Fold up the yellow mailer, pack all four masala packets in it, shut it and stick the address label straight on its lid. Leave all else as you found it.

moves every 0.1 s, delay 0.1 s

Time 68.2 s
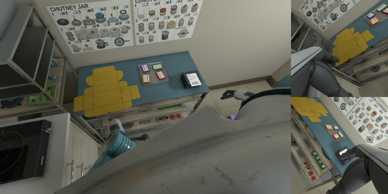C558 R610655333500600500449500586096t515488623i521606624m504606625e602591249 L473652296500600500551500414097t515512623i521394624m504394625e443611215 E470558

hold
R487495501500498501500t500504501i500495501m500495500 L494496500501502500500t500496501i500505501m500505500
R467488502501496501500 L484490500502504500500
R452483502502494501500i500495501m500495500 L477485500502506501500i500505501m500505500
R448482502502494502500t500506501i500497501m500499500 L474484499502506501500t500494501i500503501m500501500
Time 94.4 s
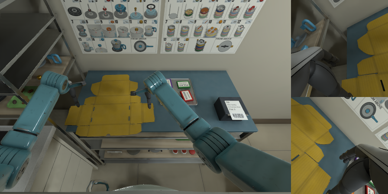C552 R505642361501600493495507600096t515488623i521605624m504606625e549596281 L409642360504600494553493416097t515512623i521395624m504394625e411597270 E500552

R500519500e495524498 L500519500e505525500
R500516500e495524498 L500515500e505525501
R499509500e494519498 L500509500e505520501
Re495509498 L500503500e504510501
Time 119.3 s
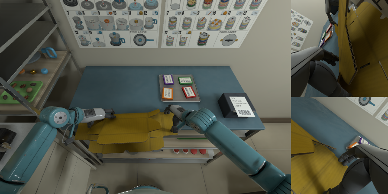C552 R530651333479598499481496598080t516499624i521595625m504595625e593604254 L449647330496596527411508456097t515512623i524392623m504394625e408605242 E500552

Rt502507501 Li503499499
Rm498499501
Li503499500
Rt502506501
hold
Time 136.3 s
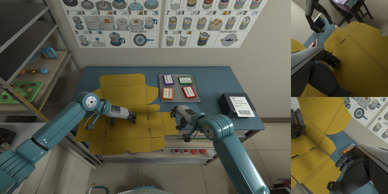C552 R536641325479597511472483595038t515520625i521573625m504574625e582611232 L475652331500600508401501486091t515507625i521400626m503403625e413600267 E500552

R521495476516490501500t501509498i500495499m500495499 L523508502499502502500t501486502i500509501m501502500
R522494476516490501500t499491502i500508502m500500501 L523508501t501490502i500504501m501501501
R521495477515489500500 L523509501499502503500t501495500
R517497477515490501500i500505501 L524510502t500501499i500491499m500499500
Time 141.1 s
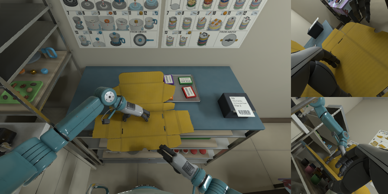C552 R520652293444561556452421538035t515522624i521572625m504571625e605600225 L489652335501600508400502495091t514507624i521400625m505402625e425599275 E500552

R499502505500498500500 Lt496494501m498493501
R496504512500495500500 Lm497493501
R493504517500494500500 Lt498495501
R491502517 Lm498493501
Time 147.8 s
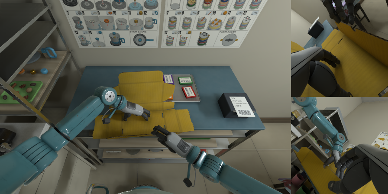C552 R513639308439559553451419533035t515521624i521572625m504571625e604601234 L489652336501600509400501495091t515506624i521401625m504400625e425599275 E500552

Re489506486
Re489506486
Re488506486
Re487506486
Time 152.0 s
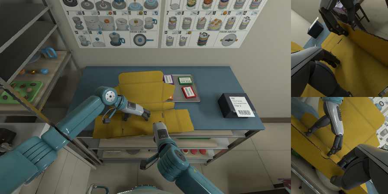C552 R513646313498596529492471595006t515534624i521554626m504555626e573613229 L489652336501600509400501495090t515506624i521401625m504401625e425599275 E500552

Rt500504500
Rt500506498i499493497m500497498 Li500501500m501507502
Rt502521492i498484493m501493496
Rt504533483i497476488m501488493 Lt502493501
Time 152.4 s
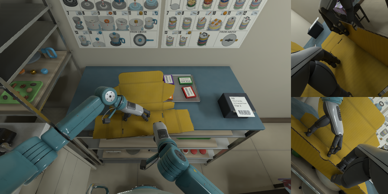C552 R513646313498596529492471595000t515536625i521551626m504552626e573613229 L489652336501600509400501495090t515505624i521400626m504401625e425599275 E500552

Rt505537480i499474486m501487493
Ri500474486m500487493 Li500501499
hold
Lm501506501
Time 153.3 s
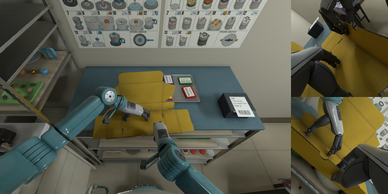C552 R513646313498596529492471595000t516538624i521550625m507550625e573613229 L489652336501600509400501495090t515505624i521401625m504401625e425599275 E500552

R499500505492500499500e499501517 L498496497m501506501
R500500504492500499500e501500517 L500492499t501498501
R506500501495501500500e503499509 L508493500t499504500m499498500
R512500499498503500500e507499499 L516497500500499500500t499506499m499495499
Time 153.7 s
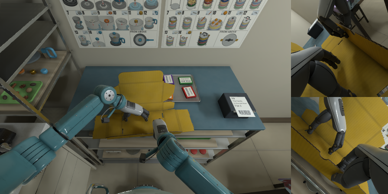C552 R513646314499598518492482598000t516538624i521549625m507550625e573613235 L489649335500600508400500495081t516499626i521401625m505407626e424599275 E500552

R516500498499504500500 L520500499t499505499m499495499
R517500498500504500500t505537480m498486492 L520500499500499500500t499503499m500496499
R516500498500505500500 L519500499500499500500
R514500497500504500500 L517500500
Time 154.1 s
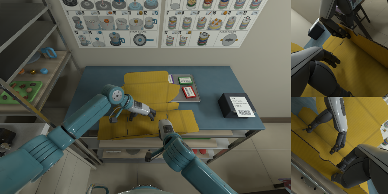C552 R520645313500598518497482598000t516538624i521549625m506550625e576612233 L497649334500600507400500494090t515505625i521401625m504401625e429599276 E500552

R509500498 L512500500
R504501500500501500500
hold
R499500500
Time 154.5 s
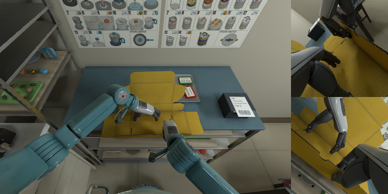C552 R523646313500598518500482598000t516538624i521549625m505550625e578612231 L501649334499600507400500493090t515505624i521401625m504400625e432599277 E500552

Rt503528487i498481491m500490495 L499501500500499500500
Rt501510496i499493497m500497498 L498505499
R500499500t500499500i500501500m499500500 L497510497500498500500
R501490499t500499500m499501500 L497513497500497500500
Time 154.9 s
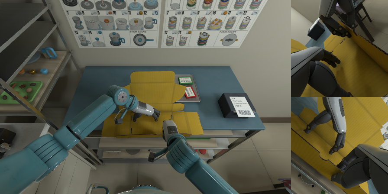C552 R523645313500598517500483598000t516537624i521550625m506551625e578612231 L500651334499600507400500492090t515505624i521401625m504400625e432599277 E500552

R502481497t500499500i500502500m500502500 L498513498500497500500
R503476497t500499500i500502500m500503500 L497512498
R504478496499500501500t500496500i500508500m500507500
R510486493498499506500t500490500i500515501m500512500
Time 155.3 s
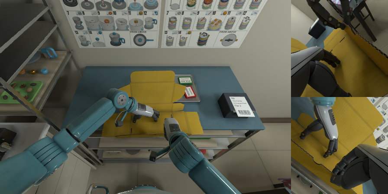C552 R524638312500598518500482598004t516534624i521552625m505553626e578612232 L500652334500600508401501489091t514506624i521401625m504401625e432600276 E500552

R517496488497498512500t500490500i500514500m499513500 Lt502499500m499500501
R522501486496498516500t500495500e542485482
R522501486495498517500 Lt503499501
R521503488496498516500 Li500500501
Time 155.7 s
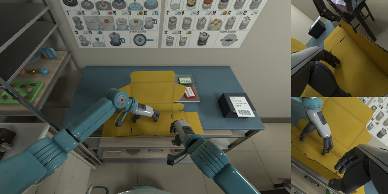C552 R530635306482598513500487599026t516525624i521566625m505567626e589608227 L500652334500600508401501489091t514506624i521401625m504401625e431600276 E500552

R519507490496498516500 Lm499499502
R518510491496497516500
R518511493495497516500 Lt504500500
R518512494495498516500
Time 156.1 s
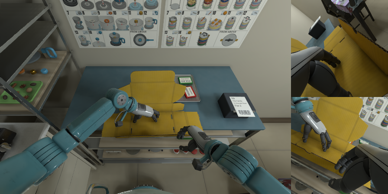C552 R538638301459591505499493600026t516526624i521567625m504567626e606598220 L500652334501600508401502489090t514506625i521401626m504401625e431600275 E500552

R517514495496498516500 Li500500499
R515519501496498515500
R514522509497498513500 Lt504499500
R510515509498499508500
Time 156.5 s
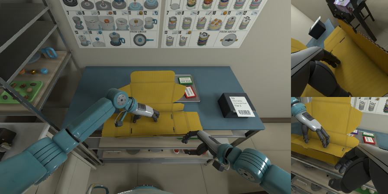C552 R544644300440580498496499600026t516526624i521567625m504567626e618587222 L500652334501600509401502489090t514506624i521401625m504401625e431600275 E500552

Lt505499500
hold
Lt505499501
hold
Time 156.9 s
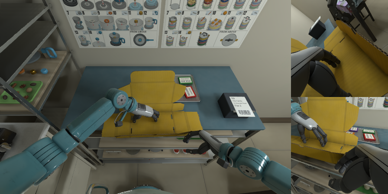C552 R546646301436577497496500600026t516526624i521567625m504567626e621585226 L500652334501600509401502490091t514506624i521401625m504401625e431600275 E500552

L497512498m499498501
R499501501m499500499
Lt505499500
R499501501
Rm500501500 Lm498498500
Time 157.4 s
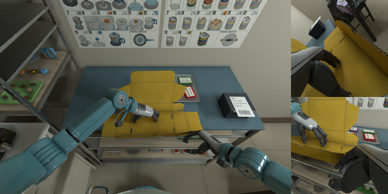C552 R545647301436577497496500600026t516526624i521567625m504567625e621585226 L500652334501600509401502490090t514506625i521401625m504401625e431600275 E500552

hold
hold
R500499510500500501500m500501501 Lt506498501
R501497519500501503500 Lm499498501
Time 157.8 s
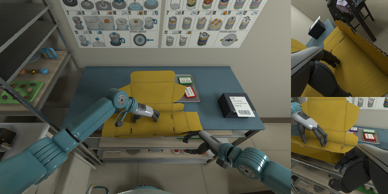C552 R545647301436577497496500600026t516526624i521567625m504567625e620585226 L500652334500600509401501490091t514506624i521401625m504401625e431600275 E500552

R501497523500501504500m501501501
R499498521499500505500
R494498519500500506500 Lt507499500
R489499517500500507500
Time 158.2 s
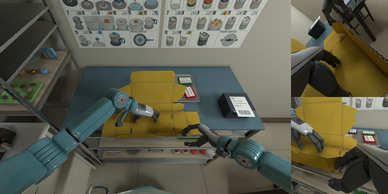C552 R545645309432573498497500600026t516526624i521566625m504568626e621585234 L500652334500600509401501490090t514506624i521401625m504401625e431600275 E500552

R484500512500500508500i500502500
R482501509500500508500m499499500
R480502507500500508500i501504501 Lt507498501i500500501
R480504505499500507500i501504501
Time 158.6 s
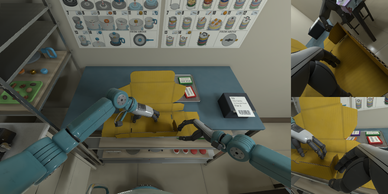C552 R539645314424565498497500600026t516526624i520565625m504568626e619586241 L500652334500600509401501490091t515506624i521401625m504401625e431600275 E500552

R481503503499500506500
R481502503500500504500
R481502503500500503500t499501500 Lm499498502
R482502503500500502500i500499500
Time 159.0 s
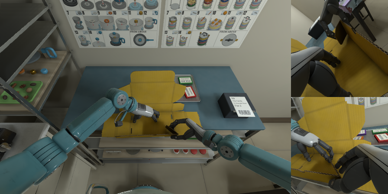C552 R530645316419558497497500600028t515525625i521569626m504567626e615590245 L500652334500600509401501490091t515506624i521401626m504401625e431600275 E500552

R488501503 Li500500499
R496501502500500501500t501503500i500498500
R500501501 Lm499498501
Ri500498500
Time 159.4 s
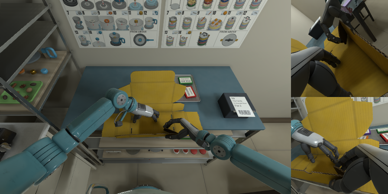C552 R525646316417556497497500600028t514524625i521569626m504567626e612594245 L500652334501600509401502490090t516506624i521401626m504401626e431600275 E500552

Rt501504499
R502500501 Lm499498500
R513499500500500497500t502504499
R526497499500500494500i500498499 Lt505498500
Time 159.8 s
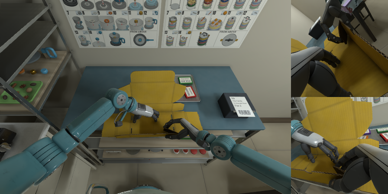C552 R526646316417556497497500600027t515526625i521568626m504567626e612593245 L500652334501600509401502490091t516506624i521401625m504401626e431600275 E500552

R534497497500500492500
R537497498500500492500t500503499 Lt505498501m498498501
R536497505500501493500
R533497513500501494500t499499500i500501500
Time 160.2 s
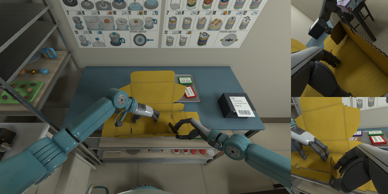C552 R539645315423564498497500600023t516528624i521566625m504567626e620586242 L500652334500600509401501490091t515506624i521401625m504400625e431600275 E500552

R522498517500501497500t499497501
R512500519499501500500 Lm499498501
R508501519499502502500e501490521
R509500520500502501500e499495515
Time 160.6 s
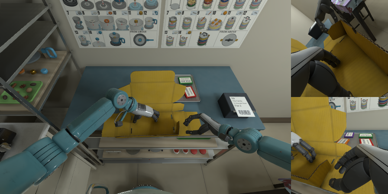C552 R549644321426568499499500600025t515527624i521567625m504567626e624578249 L500652334500600509401501490090t515506625i521401625m504401625e431600275 E500552

R508501519500502501500 Lt505498500
R510501527500503502500
R516501539500505503500 Lt505498500
R519502547500507504500
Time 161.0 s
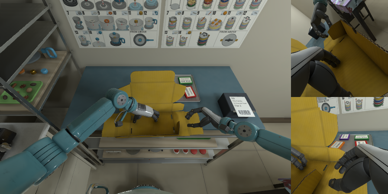C552 R552644331425566502502500600026t515526625i521567625m504567626e622580252 L500652334500600509401501490091t515506624i521401625m504400625e431600275 E500552

R519503550500509504500
R510505550501509504500e474516525
R497507550501508504500
R491506538
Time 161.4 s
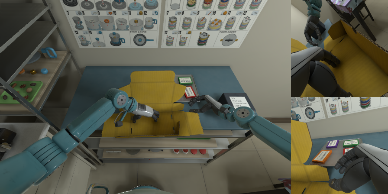C552 R559644351421561510513500599026t515526625i521567625m504567626e612589259 L500652334500600509401501490091t515506624i521401625m504400625e431600275 E500552

R494503518500502501500
hold
hold
Lt504498501m499499501
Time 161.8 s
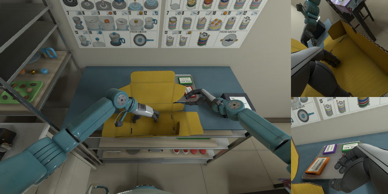C552 R557646361420558514517500599026t515526625i521567625m504567626e604592266 L500652334500600509401501490091t515506624i521401625m504400625e431600275 E500552

hold
R500502501
hold
hold
